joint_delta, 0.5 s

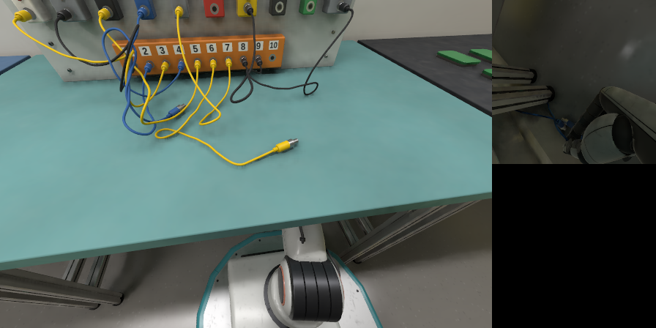R joints 10 81 80 51 -36 130, 779 -221 74, 95 -23 -23, -31 -43 -85, 0, tips 22 59 177, 23 74 179, 9 64 89, -14 61 79, -31 59 72. Torso joints 9. Base. Head -8 49. Camera 19 145 1073, 65 -9 -75, -14 -99 0

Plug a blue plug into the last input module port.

R470482555522451525500t502527490i506472489m500500500r500500500l501500500 B500500500 E501500
